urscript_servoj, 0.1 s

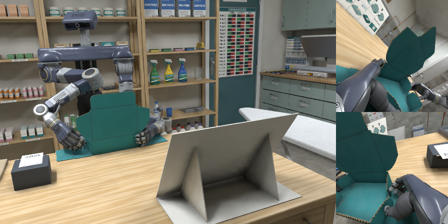R joints -38 83 120 103 -27 -93 -58, 490 -111 911, -2 77 -64, 99 -5 -9, 40, tips 14 19 124, 22 74 125, 4 74 125, -12 75 122, -27 77 109. L joints -4 17 35 71 80 -89 -3, 501 126 919, -12 -99 2, -99 12 2, 96, tips 15 36 106, 21 -130 107, 4 -131 108, -12 -130 104, -31 -127 80. Torso joints 580. Base. Camera 1774 -190 1347, -90 36 -25, 38 92 -3
servoj([-0.6615, 1.4546, 2.0877, 1.7922, -0.4770, -1.6201, -1.0166]) # right
rq_move(149) # right
set_thumb([0.014, 0.019, 0.124]) # right
set_index([0.022, 0.074, 0.125]) # right
set_middle([0.004, 0.074, 0.125]) # right
set_ring([-0.012, 0.075, 0.122]) # right
set_little([-0.027, 0.077, 0.109]) # right
servoj([-0.0638, 0.2989, 0.6114, 1.2396, 1.4025, -1.5546, -0.0566]) # left
rq_move(0) # left
set_thumb([0.015, 0.036, 0.106]) # left
set_index([0.021, -0.130, 0.107]) # left
set_middle([0.004, -0.131, 0.108]) # left
set_ring([-0.012, -0.130, 0.104]) # left
set_little([-0.031, -0.127, 0.080]) # left
set_torso([0.580])
set_base([0.000, 0.000, 0.0000])

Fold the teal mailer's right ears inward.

servoj([-0.7561, 1.4843, 2.1206, 1.7857, -0.4407, -1.5223, -0.9926]) # right
rq_move(137) # right
set_thumb([0.016, 0.017, 0.125]) # right
set_index([0.021, 0.077, 0.125]) # right
set_middle([0.004, 0.076, 0.125]) # right
set_ring([-0.012, 0.077, 0.122]) # right
set_little([-0.027, 0.079, 0.109]) # right
servoj([-0.0664, 0.2992, 0.6158, 1.1841, 1.4182, -1.5576, -0.0720]) # left
set_thumb([0.013, 0.033, 0.109]) # left
set_index([0.021, -0.126, 0.110]) # left
set_little([-0.031, -0.128, 0.077]) # left
set_base([0.000, 0.000, 0.0001])
